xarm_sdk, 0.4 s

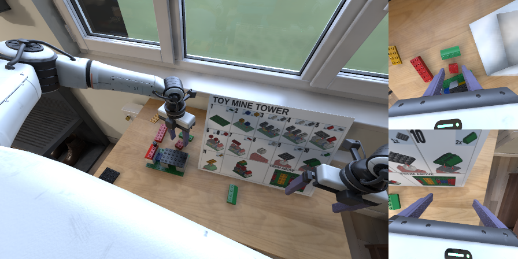R 398 -271 67, 0 0 -100, 0 -100 0, 128. L 457 225 47, 0 0 -100, -17 -99 0, 54. Base. Head 22 52. Camera 140 28 591, 57 23 -79, 38 -93 0
right.set_servo_cartesian([398.5, -271.3, 66.7, -179.9, 0.0, 0.0])
right.set_gripper_position(850)
left.set_servo_cartesian([456.7, 224.8, 47.2, -179.9, 0.2, -9.6])
left.set_gripper_position(361)
base.move(0.0, 0.0, 0.0)
head.move(22.1, 52.1)

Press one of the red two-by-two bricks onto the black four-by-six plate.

right.set_servo_cartesian([398.4, -271.3, 66.7, -179.9, 0.0, 0.0])
left.set_servo_cartesian([456.8, 224.9, 24.2, -179.9, 0.1, -9.7])
base.move(0.1, -0.1, 0.0)
